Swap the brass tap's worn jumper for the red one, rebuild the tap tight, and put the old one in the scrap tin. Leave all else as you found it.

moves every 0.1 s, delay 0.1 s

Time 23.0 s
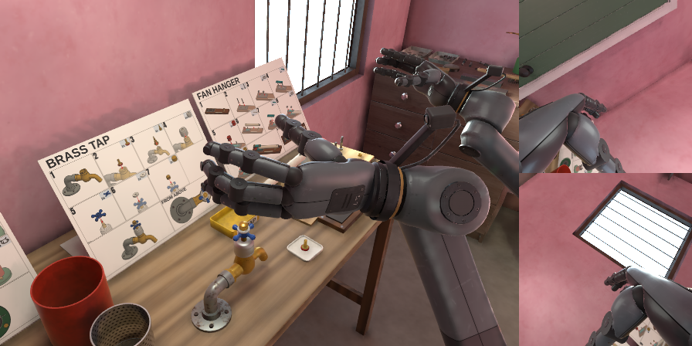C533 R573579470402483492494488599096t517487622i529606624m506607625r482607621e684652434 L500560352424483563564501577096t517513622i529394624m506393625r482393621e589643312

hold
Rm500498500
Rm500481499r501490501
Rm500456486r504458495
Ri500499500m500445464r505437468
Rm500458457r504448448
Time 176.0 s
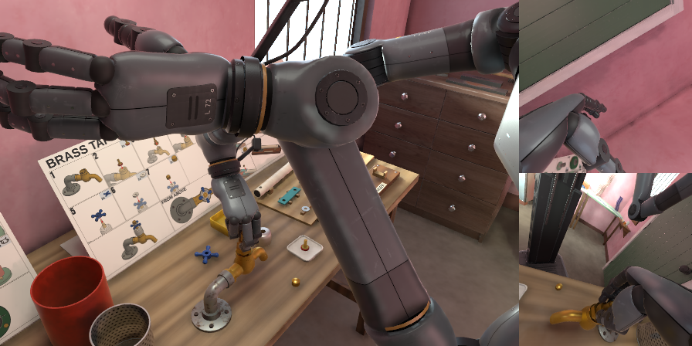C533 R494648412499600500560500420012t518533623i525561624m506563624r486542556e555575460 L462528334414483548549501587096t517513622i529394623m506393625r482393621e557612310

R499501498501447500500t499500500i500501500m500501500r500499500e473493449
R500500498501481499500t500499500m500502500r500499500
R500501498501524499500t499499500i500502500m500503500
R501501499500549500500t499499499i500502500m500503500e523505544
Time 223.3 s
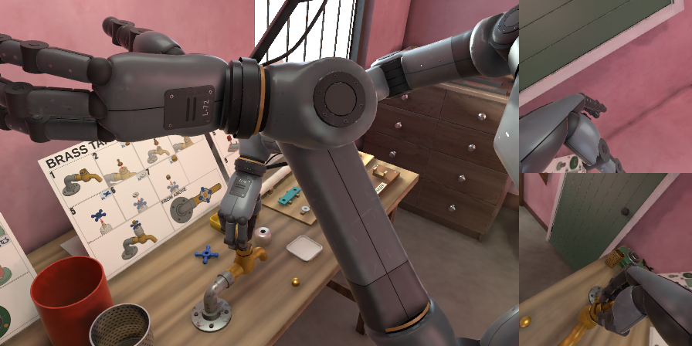C533 R495649412501600501441501419012t516532623i525561624m506561625r487540559e582588478 L462528334414483549549501587096t517513622i529394623m506393625r482393621e558612310

R502499496500551501500
R501499496500553500500t504520493r500501499
R501499496499555500500
R500499496500556501500
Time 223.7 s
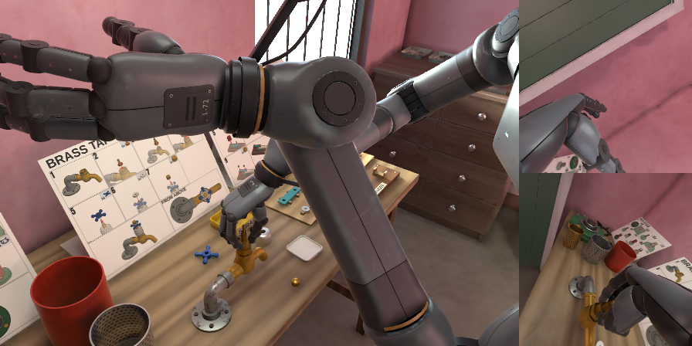C533 R495649411501600500401501484012t516532623i525561624m506561625r487542557e591603469 L462528334414483549549501587096t517513622i529394623m506393625r482393621e557612310

R499499496501556500500
R499499497501556500500t503516495i499492497m500491496r500501499
R498499498500556500500t501505499i500497499m500497499r500501500
R498499498501548500500t500499500i500501500m500501500r500499500e479507453
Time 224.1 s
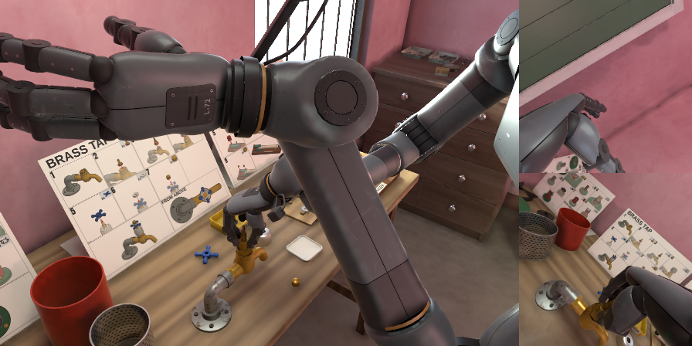C533 R494649411500600499422501562013t516531623i525561624m506561625r486543557e587614447 L462528334414483548549501587096t517513622i529394623m506393625r482393621e557612310

R500499497501509500500i500502500m500502500r500499501
R501499497501468500500t501499500i500502500m500502500
R503500499501449500500t500498500i500503500m500501499e518488548
R504500500500445500500t500494500i501506500m500505499r500500501
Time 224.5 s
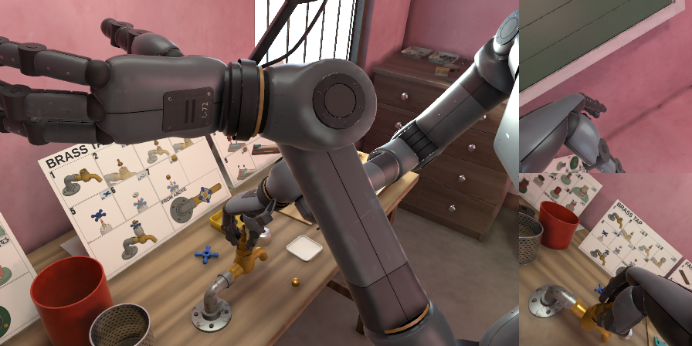C533 R494649410500600500414500551017t516530623i525563624m506565625r487542558e587614448 L462528333414483548549501587096t517513622i529394623m506393625r482393621e557612310

R503500500500444500500t500494500i501506500m500506499r500499505
R502500500500444500500m500506500r500498506
R501499500500444500500m500502500r500499506
R500499502499445500500r500500504
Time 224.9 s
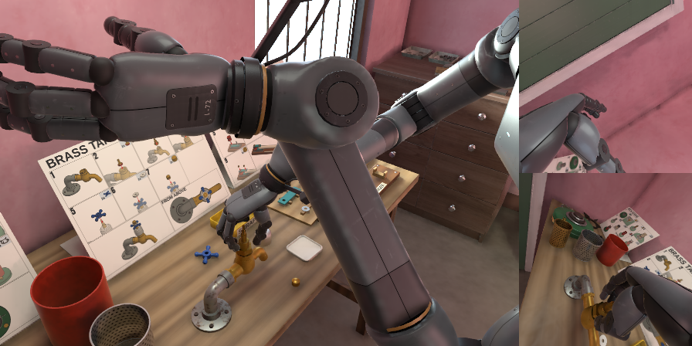C533 R495649410500600501408501461029t516524623i526569624m506571624r487540563e590600472 L462528333414483548549501587096t517513622i529394623m506393625r482393621e558611310

R500500503499447500500m500499500r500500503
R499499504499450500500i500501500
R499499503500451500500
R499499501500450500500
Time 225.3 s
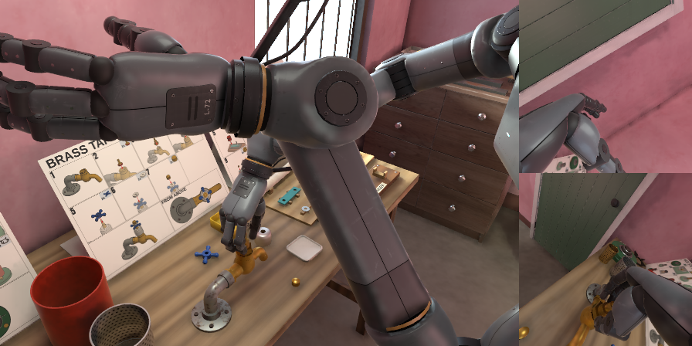C533 R495649412500600501459501409030t516524623i526570624m506570624r487540566e578584478 L462528334414483548549501587096t517513622i529394623m506393625r482393621e558611310

R499499500499448499500
R499498500499446499500
R499499500500444500500t501504500i500497500m500495500
R499499500501443500500
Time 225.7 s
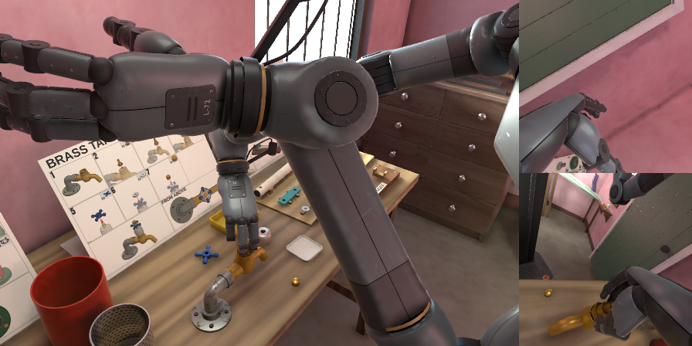C533 R495649412499600500536500407028t516525623i526570624m506569624r487540566e563581465 L462528334414483548549501587096t517513622i529394623m506393625r482393621e558611310

R499499500501443499500m500495500
R498499499501444499500t500503500i500497500m500495500
R499499499501456499500m500495500
R500499500501478499500t500502500i500497500m500495500
